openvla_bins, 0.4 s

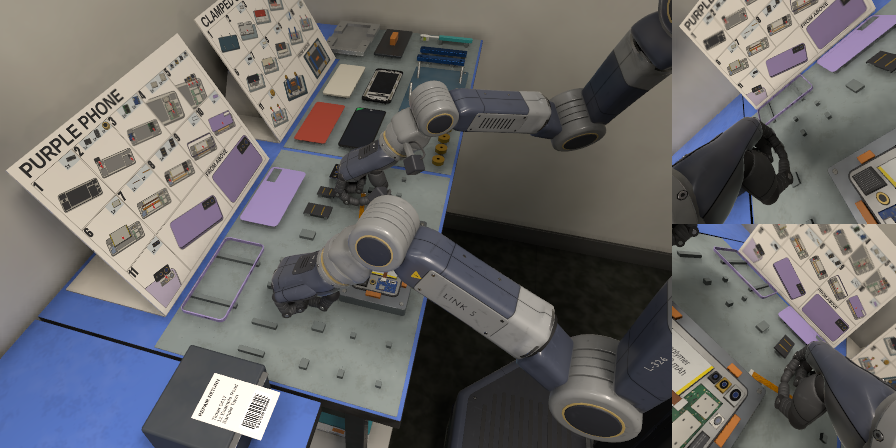R 43 -36 921, 0 71 71, -99 -7 7, 0, tips 18 39 106, 19 52 108, 6 43 69, -10 42 61, -21 39 55. L -43 124 728, 3 71 70, 95 20 -23, 0, tips 18 -40 106, 19 -51 107, 7 -44 64, -10 -43 57, -22 -41 52. Base. Camera 636, -3 -71 -71

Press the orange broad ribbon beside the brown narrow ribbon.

131 130 130 130 120 138 17 128 124 128 127 133 128 128 128 130 128 128 130 128 128 130 128 128 128 128 128 128 0 128 128 128 128 128 128 128 128 128 128 128 128 128 128 128 128 128 128
